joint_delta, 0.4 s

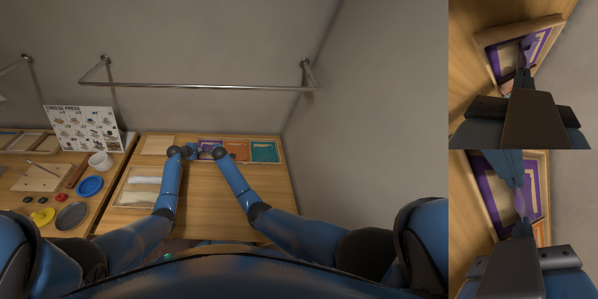R joints -27 21 73 -13 -55 -59, 656 35 74, 65 12 -75, 76 -5 65, 3. L joints 2 17 77 -145 61 -114, 661 121 76, 55 -49 -67, 76 -4 65, 3. Torso joints 715. Base. Camera 104 -2 832, 59 -2 -80, -3 -100 0

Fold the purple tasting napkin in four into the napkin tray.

R501504467526485497498 L499502471485518516501 B500500500
